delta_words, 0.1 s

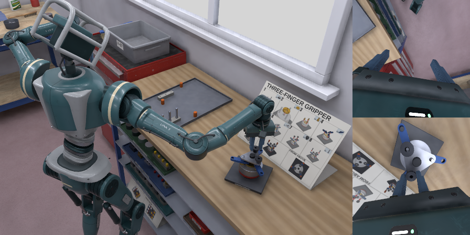R 318 888 984, 0 100 -1, -100 0 -10, 26. L -494 750 1478, 0 100 0, -100 0 4, 110. Base. Camera 1023, -1 60 80, 100 1 0

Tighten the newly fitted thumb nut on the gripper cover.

R right 0 cw 1 close 26 L right 0 B500500500
